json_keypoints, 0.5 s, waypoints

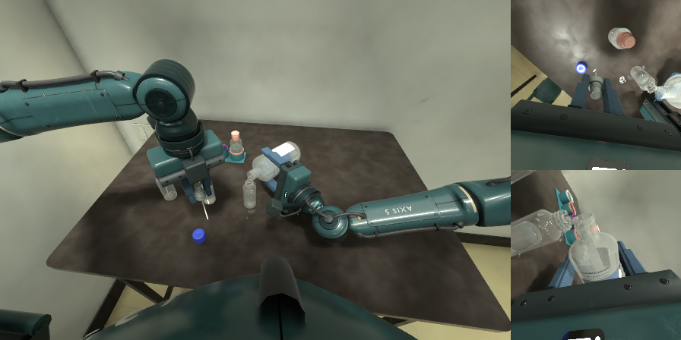R 477 15 96, 77 64 -2, 9 -8 99, 64. L 353 142 123, 0 0 -100, 61 -79 0, 22. Base. Head 5 45. Camera 110 7 441, 70 6 -71, 9 -100 0
{"right": {"points": [384.8, -61.8, 98.3, 473.5, 17.8, 54.1, 481.1, 11.4, 137.6]}, "left": {"points": [352.5, 141.6, 242.9, 365.5, 125.0, 122.9, 339.6, 158.6, 122.9]}, "base": [0.0, 0.0, 0.000], "head": [0.088, 0.786]}

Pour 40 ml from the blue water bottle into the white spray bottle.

{"right": {"points": [384.7, -61.8, 98.7, 474.0, 17.4, 59.5, 480.4, 11.8, 133.3]}, "left": {"points": [352.4, 141.6, 243.0, 358.6, 133.7, 123.0, 346.2, 149.8, 123.0]}}
